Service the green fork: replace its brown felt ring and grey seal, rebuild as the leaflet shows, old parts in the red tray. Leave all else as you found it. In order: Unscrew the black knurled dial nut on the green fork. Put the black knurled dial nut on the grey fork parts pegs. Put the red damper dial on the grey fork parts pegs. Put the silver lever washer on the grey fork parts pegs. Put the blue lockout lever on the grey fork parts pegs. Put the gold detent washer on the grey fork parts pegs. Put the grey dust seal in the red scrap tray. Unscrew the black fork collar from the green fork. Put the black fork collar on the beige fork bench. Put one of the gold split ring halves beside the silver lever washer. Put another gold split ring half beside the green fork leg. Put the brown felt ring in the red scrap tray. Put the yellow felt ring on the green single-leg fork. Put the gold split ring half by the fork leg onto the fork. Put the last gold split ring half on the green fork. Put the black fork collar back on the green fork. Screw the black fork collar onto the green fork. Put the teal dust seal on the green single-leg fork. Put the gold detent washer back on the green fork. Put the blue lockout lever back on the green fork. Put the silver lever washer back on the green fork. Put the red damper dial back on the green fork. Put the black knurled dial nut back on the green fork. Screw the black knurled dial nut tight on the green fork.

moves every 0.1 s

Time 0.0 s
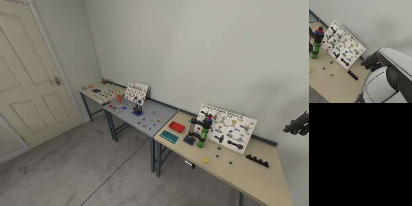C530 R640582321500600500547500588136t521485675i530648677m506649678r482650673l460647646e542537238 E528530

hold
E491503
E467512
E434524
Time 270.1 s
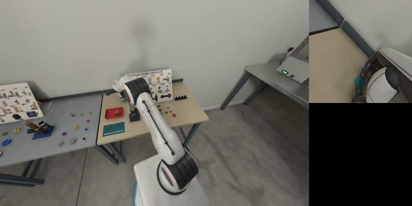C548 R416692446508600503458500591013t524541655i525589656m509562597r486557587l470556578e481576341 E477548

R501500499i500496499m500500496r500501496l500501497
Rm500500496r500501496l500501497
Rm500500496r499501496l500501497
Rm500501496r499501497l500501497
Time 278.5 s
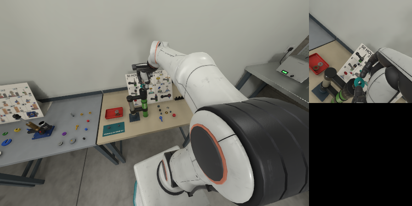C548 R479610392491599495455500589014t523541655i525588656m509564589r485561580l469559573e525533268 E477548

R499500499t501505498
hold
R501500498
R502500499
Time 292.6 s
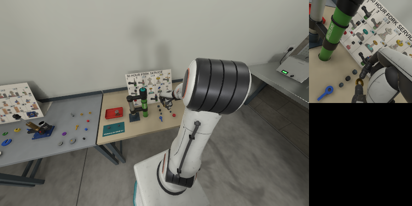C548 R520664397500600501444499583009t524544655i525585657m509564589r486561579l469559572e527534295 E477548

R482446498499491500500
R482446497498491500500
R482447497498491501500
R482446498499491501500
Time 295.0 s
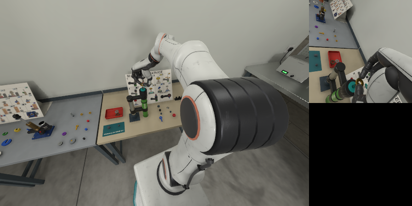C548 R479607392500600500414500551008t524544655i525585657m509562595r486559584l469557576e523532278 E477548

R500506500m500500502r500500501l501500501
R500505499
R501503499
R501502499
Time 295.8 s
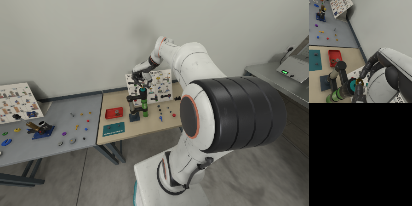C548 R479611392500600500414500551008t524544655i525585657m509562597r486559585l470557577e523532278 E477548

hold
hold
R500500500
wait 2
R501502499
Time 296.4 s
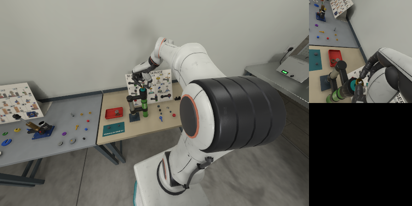C548 R479611392500600500414500551008t524544655i525585657m509562597r486559585l470557577e523532279 E477548

R501504499
R500505499
R500505500
R501505500
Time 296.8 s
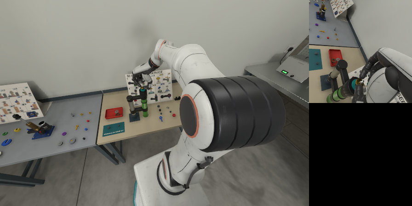C548 R479614392500600500414500551008t524544655i525585657m509562597r486559585l470557577e523532279 E477548

R501505499
R500505499
R500504500
R500504500
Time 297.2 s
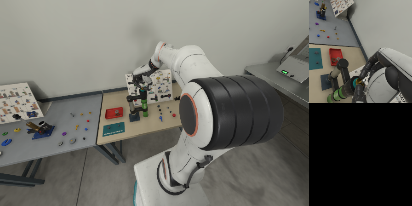C548 R479616392500600500414500551008t524544655i525585657m509562597r486559585l470557577e523532279 E477548

R501503499
hold
hold
R500500500t501502499
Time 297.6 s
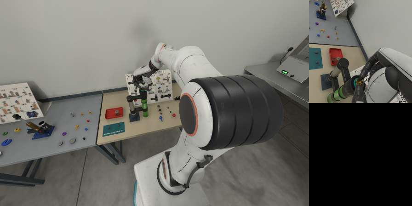C548 R479617392500600500414500551008t524544655i525585657m509562597r486559585l470557577e523532279 E477548

Rt500501500i500499500
Rt500499500i500501500
hold
R501499499t500498500i500502500
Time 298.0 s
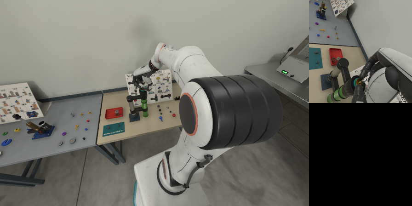C548 R479617392500600500414500551009t524544655i525586657m509562597r486559585l470557577e523532279 E477548

Rt500496500i499506500m500500503r500499502l500499502
Rt500498500r500500503l500498503
Rm500500506r499501504l501498504
Rm500500505r500500503l501500502
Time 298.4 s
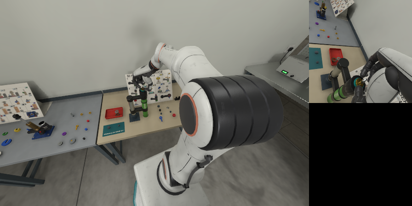C548 R479617392500600500414500551015t524541655i524592657m509562601r486559588l470555581e523532279 E477548

Rr500500503l501500503
R500499500m500500502l500500502
R500495500r500499502l500500502
R501489499r500499502
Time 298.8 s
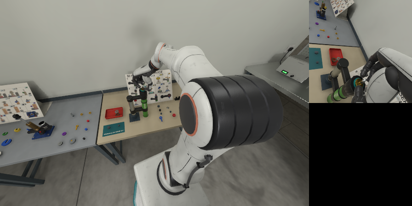C548 R479616392500600500414500551015t524541655i524592657m509562605r486559592l470555584e523532279 E477548

R501478499
R501467499r500499501l500500501
R508467498500499500500r500499501
R519473495500497500500
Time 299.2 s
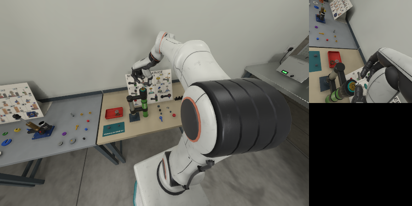C548 R480604392500600500414500551015t524541655i524592657m509562605r486557594l469555585e523532277 E477548

R533485492500496500500
R543499489500495500500
R544515489499493499500
R539529490498493499500
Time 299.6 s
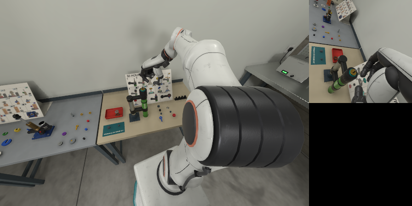C548 R496603388499600502410499544015t524541655i524592657m509562605r486557594l469555585e523532274 E477548

R533541492498492499500
R527548494499491499500
R522553495499491499500
R517554496499491499500
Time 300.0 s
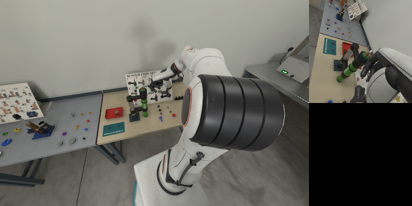C548 R508622385499600501405499533015t524541655i524592657m509562605r486557594l469555585e524532281 E477548

R513555496499491499500
R508555497500491499500
R505555499500491499500
R502555499500491499500
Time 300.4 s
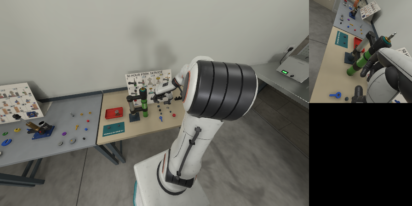C548 R512647384500600500402500519015t524541655i524592657m509562605r486557594l469555585e527534295 E477548

R501554499501492500500
R500554499501492500500
R500554500501493500500
R500554500501494500500
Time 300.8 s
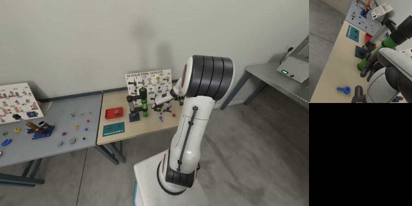C548 R512671384500600499400500507015t524541655i524592657m509562605r486557594l469555585e530539312 E477548

R500546499501495500500
R500533499
R500518500502499499500
R500506499
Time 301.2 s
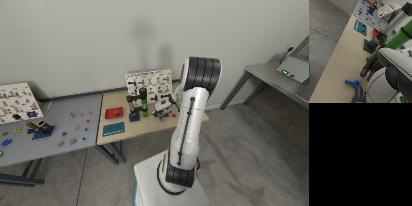C548 R512687384500600499400500502015t524541655i524592657m509562605r486557594l469555585e532545323 E477548

R500499499501500500500
hold
hold
R500504500
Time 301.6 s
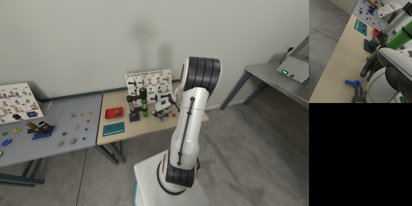C548 R512687384500600500400500502015t524541655i524592657m509562605r486557594l469555585e532545322 E477548

R500509500
R499511500
R500509499
R500506499
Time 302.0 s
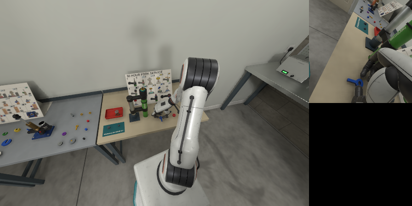C548 R512691384500600500400500502015t524541655i524592657m509562605r486557594l469555585e533547325 E477548

hold
hold
R500499499t500501500i500499500
R500497499t500505500i500495500
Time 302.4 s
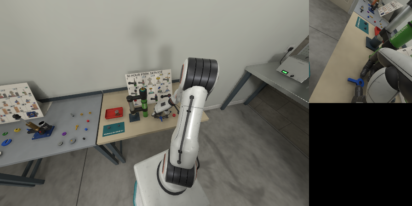C548 R512692384500600500400500502014t524542655i524591657m509562605r486557594l469555585e533547326 E477548

hold
R500498500i501495500
Rt500502500i501495500
Rt500502500i501495500
